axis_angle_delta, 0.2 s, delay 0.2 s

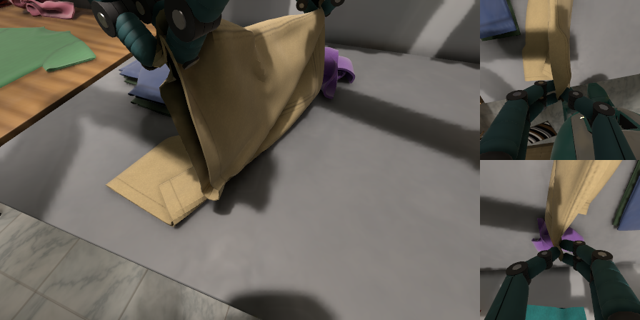R 551 37 937, 32 -1 -95, 1 100 0, 0, tips 0 -8 144, 12 9 146, -12 8 145. L 279 102 981, 0 0 -100, -26 -97 0, 0, tips 0 8 143, 12 -8 145, -12 -9 146. Base. Head 20 52. Camera 179 26 1025, 58 21 -79, 34 -94 0

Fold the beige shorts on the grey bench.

right position: 0.5 -3.0 0.3; rotation: -0.04 1.00 -0.05 1.0; thumb: 0.0 0.6 -0.3; index: 0.0 -0.6 -0.2; middle: 0.0 -0.5 -0.2
left position: 0.0 -5.7 0.4; rotation: -0.03 -0.06 1.00 4.2; thumb: 0.0 -0.5 -0.2; index: 0.0 0.3 -0.1; middle: 0.0 0.4 -0.1
base: 0.0 0.0 0.0
head: -0.1 0.0
